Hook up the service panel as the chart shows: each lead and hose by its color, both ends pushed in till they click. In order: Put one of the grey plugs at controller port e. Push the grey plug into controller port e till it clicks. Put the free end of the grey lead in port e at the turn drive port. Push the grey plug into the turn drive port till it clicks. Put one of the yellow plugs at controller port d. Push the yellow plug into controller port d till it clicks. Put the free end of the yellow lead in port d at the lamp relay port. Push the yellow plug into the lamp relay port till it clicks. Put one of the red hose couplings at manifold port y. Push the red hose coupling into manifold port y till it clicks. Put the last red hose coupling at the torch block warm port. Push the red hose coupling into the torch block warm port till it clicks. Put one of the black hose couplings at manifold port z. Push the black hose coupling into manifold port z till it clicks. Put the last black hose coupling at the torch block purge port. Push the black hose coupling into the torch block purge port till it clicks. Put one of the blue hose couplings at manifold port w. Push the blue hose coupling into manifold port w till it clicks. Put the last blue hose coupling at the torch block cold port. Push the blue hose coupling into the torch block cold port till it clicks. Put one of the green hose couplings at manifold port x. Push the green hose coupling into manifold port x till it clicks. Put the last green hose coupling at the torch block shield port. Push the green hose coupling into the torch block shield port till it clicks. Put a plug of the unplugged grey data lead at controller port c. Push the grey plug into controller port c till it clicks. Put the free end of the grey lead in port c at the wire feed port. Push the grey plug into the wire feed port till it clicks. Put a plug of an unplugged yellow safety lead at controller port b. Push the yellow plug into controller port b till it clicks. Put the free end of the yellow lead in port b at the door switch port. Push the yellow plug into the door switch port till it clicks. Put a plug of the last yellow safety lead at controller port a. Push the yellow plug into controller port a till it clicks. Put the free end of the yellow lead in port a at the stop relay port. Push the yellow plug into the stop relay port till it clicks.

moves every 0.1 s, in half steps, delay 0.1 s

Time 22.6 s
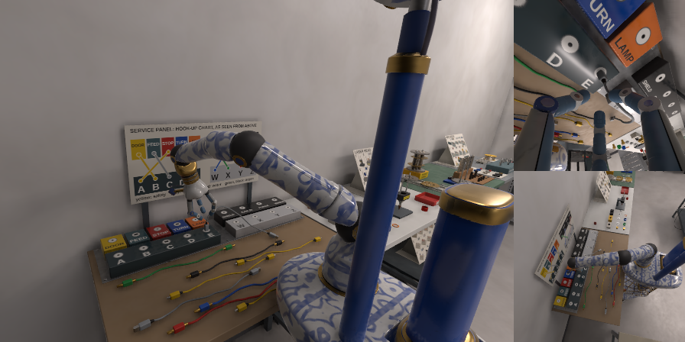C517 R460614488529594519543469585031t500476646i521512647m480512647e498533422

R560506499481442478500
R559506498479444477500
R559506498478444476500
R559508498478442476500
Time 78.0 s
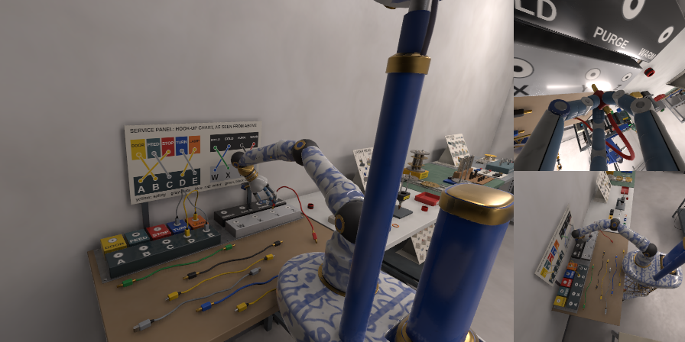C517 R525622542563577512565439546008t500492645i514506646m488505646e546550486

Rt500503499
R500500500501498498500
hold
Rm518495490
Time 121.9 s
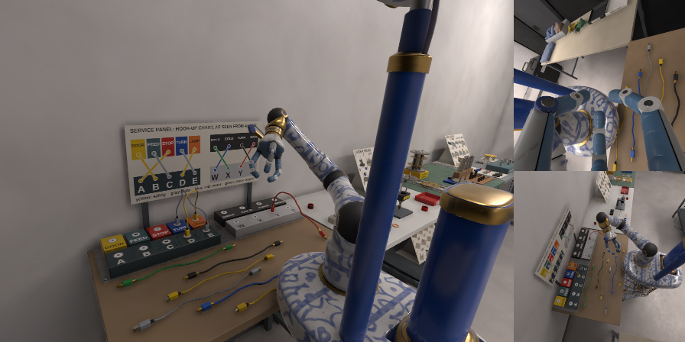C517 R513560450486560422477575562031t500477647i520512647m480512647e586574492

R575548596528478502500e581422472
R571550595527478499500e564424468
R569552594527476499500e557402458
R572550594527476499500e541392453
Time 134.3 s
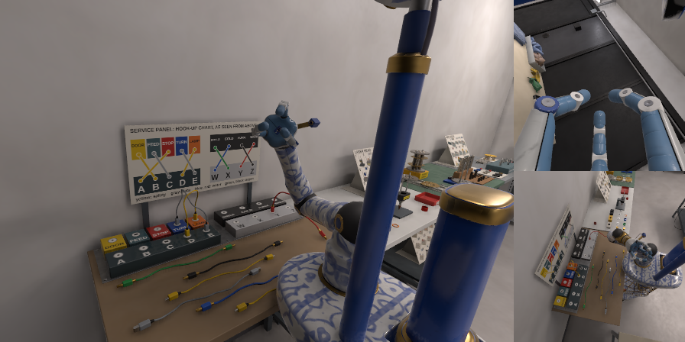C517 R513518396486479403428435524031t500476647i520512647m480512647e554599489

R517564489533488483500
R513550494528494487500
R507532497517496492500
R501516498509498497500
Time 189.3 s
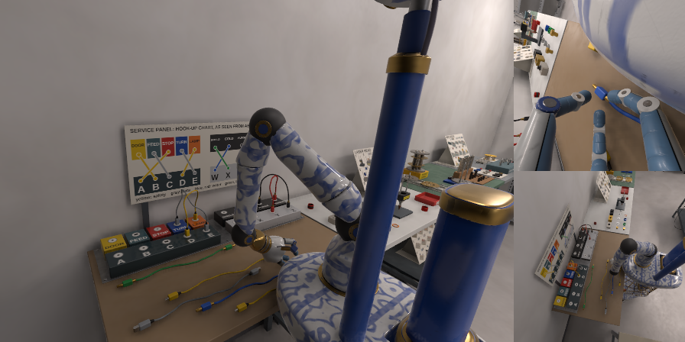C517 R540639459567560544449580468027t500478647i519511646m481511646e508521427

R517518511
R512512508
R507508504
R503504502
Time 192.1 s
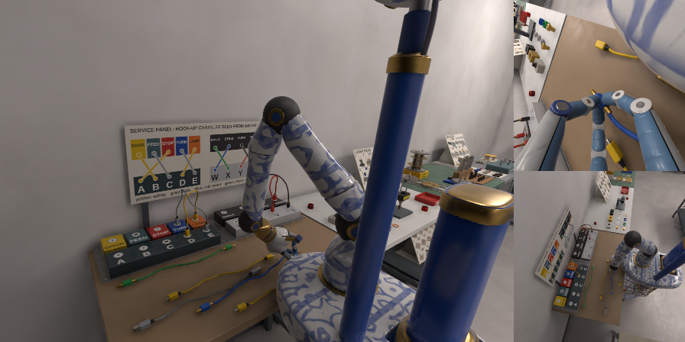C517 R538631463560571538441571460008t500493645i513506646m487506646e525508430

R420460584462498535500
R419468593459496540500
R420472595458496544500
R423478593459496547500t500507496m515494491
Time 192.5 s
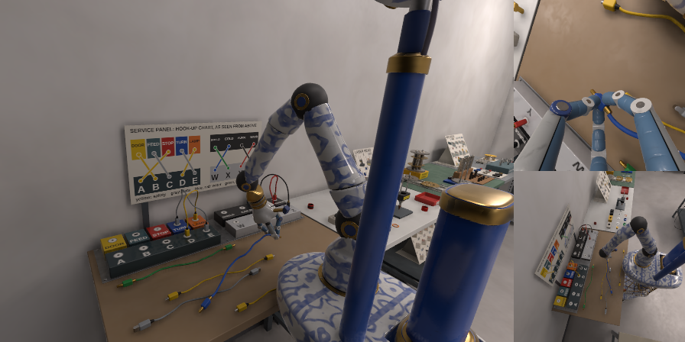C517 R523624478542589518429544445008t500493645i512506646m487506646e537504438

R426484593455496549500
R428488594454496551500
R428490594456498552500
R430492588458498552500
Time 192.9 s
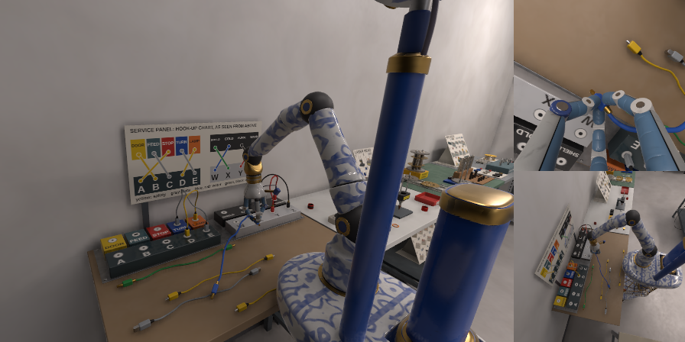C517 R504619500504599483424492436008t500493645i513506646m487506646e547515463

R433496583458498552500
R447510565466498544500i485495492m515494492
R463522545472500534500
R478526522483500522500
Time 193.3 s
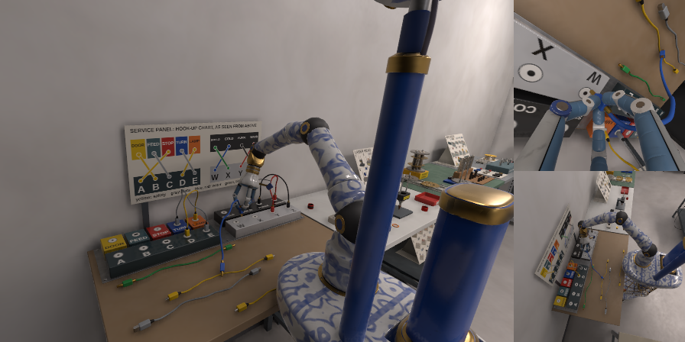C517 R491619515473587458434452442008t500493645i513506646m487506646e550537481

R491526506492500512500
R498516499
hold
hold
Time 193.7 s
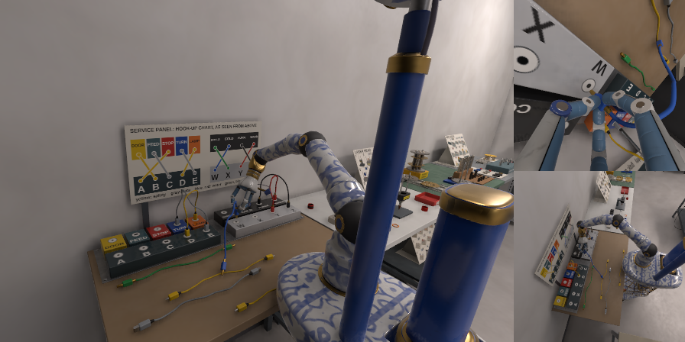C517 R489623517467582453439443445008t500493645i513506646m487506646e551542484

R498500499
hold
hold
hold
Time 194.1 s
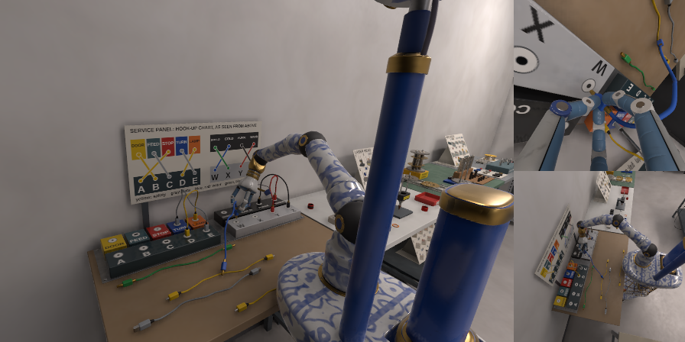C517 R488623517467582453438443445008t500493645i513506646m487506646e551542484

hold
Rt500506497i484495492m516495492
hold
hold
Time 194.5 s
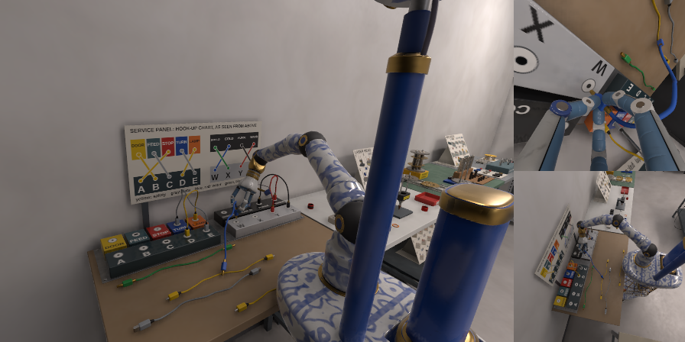C517 R488623517467582453438443445008t500493645i513506646m487507646e551542484

R501510498496500502500
R502518497493500503500
R501518498
R501514498
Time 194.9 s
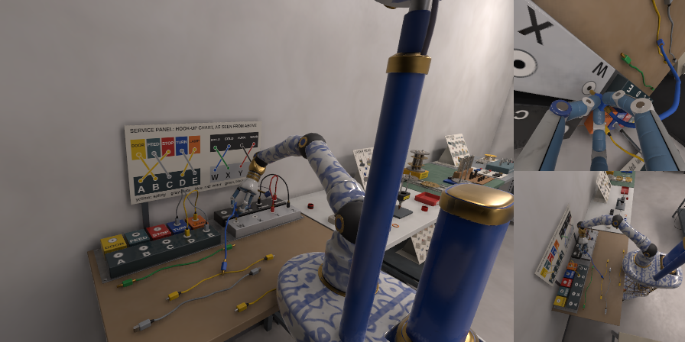C517 R489625517466580451439441447008t500493645i513506646m487507646e551544485

R500512500
R500512500
R500510500i483496491
R501512498
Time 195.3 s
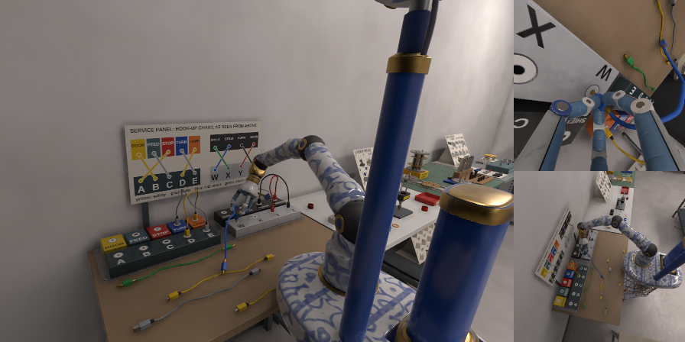C517 R489628517466580450439441447008t500494645i513506646m487507646e551546486

hold
Rt500504498i484494491
hold
hold
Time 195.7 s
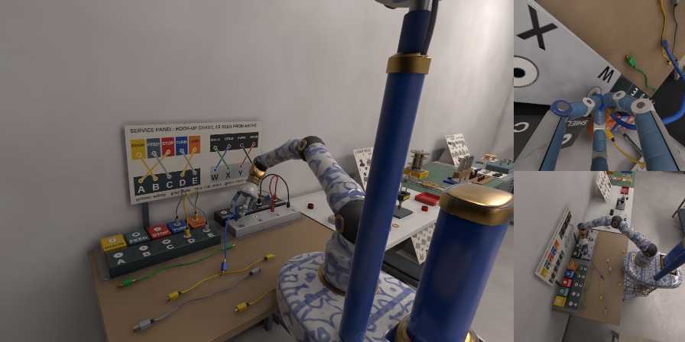C517 R489629517466580450439441447008t500494645i513507646m487508646e551546486

hold
Rt500504498i483495491
Rt500503499i486495493m514495493
Rt500501499i494498497m506498497
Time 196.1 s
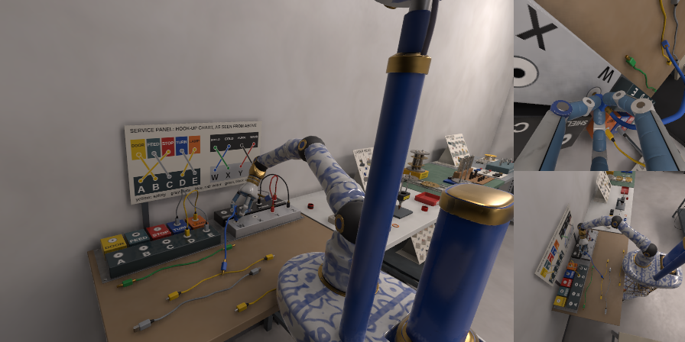C517 R489629517466580451439441447008t500494645i513507646m487508646e551546486

R500500500t500500499i501500500m499500500
R498494499508502496500t500499500i501501500m499501500
R498488496519504489500t500498500i501501500m499501500
R496484492527506484500t500497500i501501499m499501499
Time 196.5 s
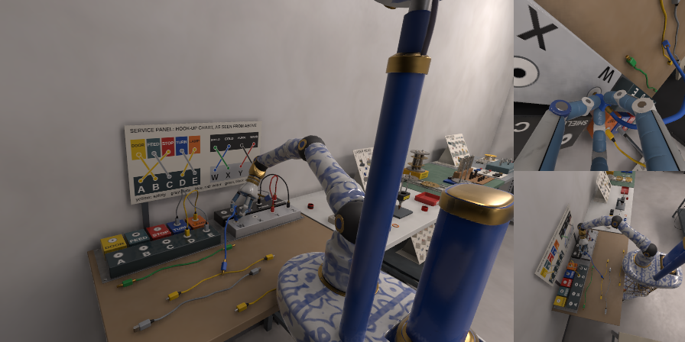C517 R489629517467581452438443446011t500493645i515508646m485508646e551545485

R496484492530506484500t500495501i503502500m496502500
R494484494530506484500t500491501i504503500
R494484494530506484500t500492501i502502501
R496488495522504488500m500500501
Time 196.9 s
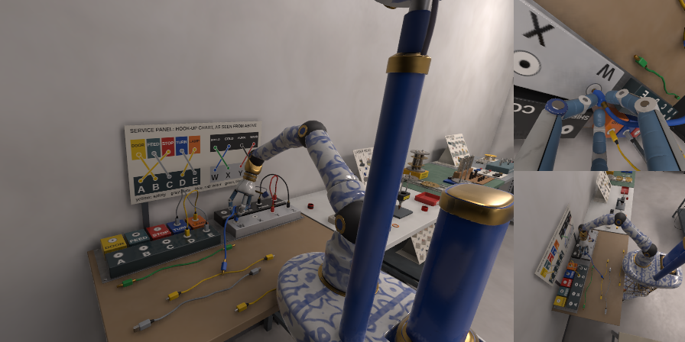C517 R488626516475593472430463439019t500487646i517509646m482510646e548531477

Ri498499500m502499500
R500498500t500499501i498499500m502499500
hold
Rt500499500
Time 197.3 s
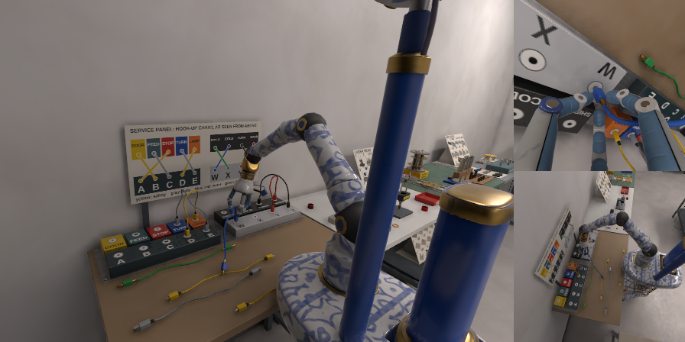C517 R488624515479596482427472437022t500481647i517510647m483510646e546525472

hold
Rt500505500i496498500m503498500
Rt500505500m504498500
Rt500505500i495497500m504498500
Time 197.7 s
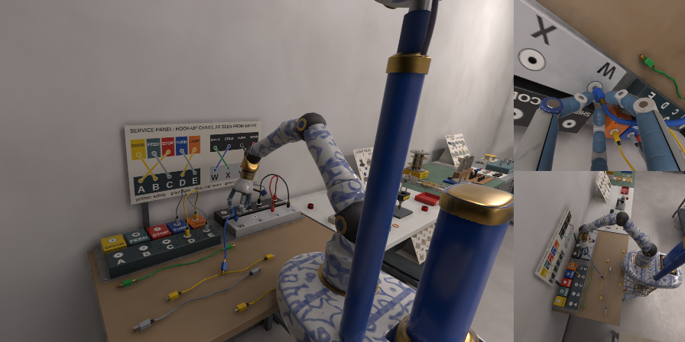C517 R487624515479596482427472437016t500485647i514508647m485508646e546525472

Rt500505500i495497500m504498500
Rt500505500i495497500m504498500
Rt500505500i500500499m504498500
Rt500505500m504497500
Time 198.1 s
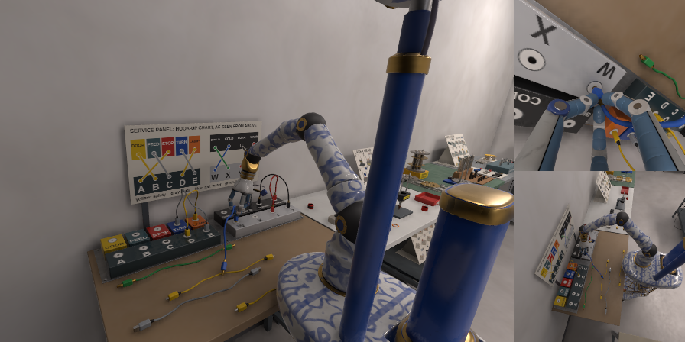C517 R487624515479596482427472437008t500490647i511506647m489506647e546525472

Rt500502499i496498498m503499499
Rt500505497i489494496m508495496
Rt500505497m508495495
R500502500
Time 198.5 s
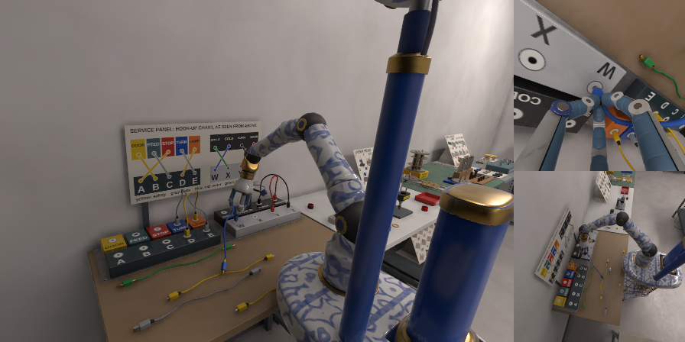C517 R487624515479596482427472437003t500494645i510505647m489504647e546525472

R502508501t500504498i490495495m509496495
R502514504t500504498i489494494m510496494
R502520504t500502499i491495496m508497496
R502524504t500502499
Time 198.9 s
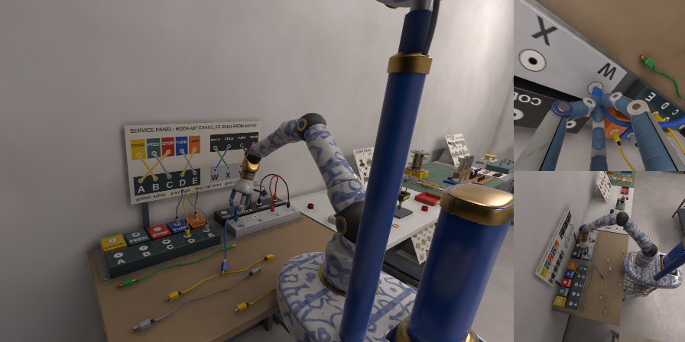C517 R488625515479596481428472437002t500495645i509506647m489505647e546526473

R502526504
R502526504
R505524503
R504526505
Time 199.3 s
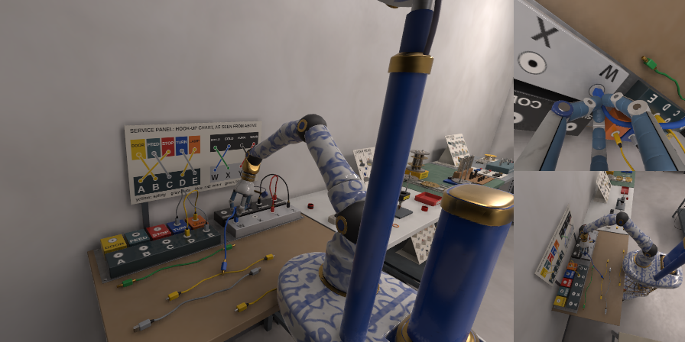C517 R488626516478596481428471437003t500496644i509507647m489506647e547527473

R501526506
R501526506
hold
hold
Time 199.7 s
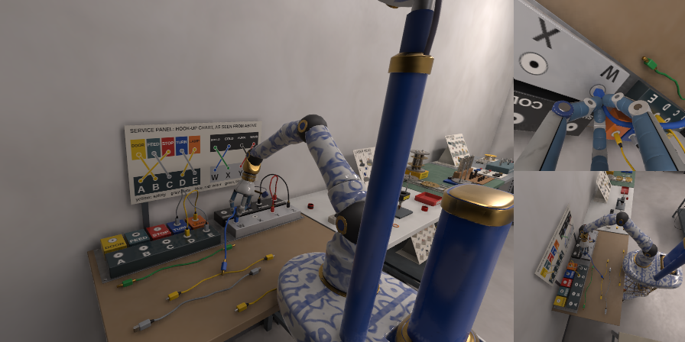C517 R489626516478596481428471437003t500496644i509508647m489507647e547527474

hold
hold
hold
hold
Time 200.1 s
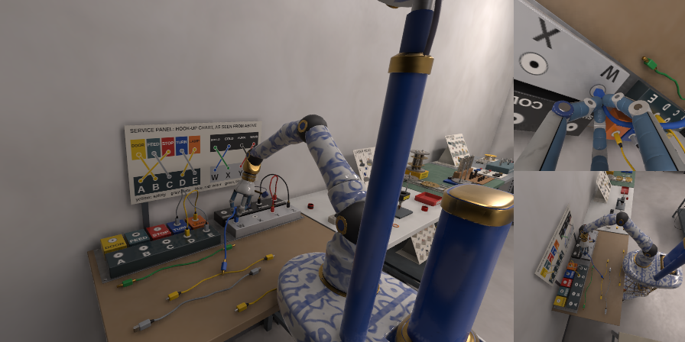C517 R489626516478596481428471437003t500496644i509508647m489507647e547527474

hold
hold
hold
hold
hold
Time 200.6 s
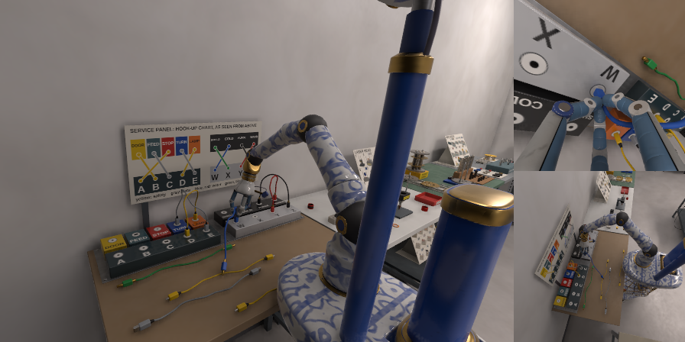C517 R489626516478596481428471437003t500496644i509508647m489507647e547527474

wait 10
R501516506
R501508506t500498500i494494496m506496496
R499506504t500489502i502499499m499500498
Rt500482502i509503499m492504499
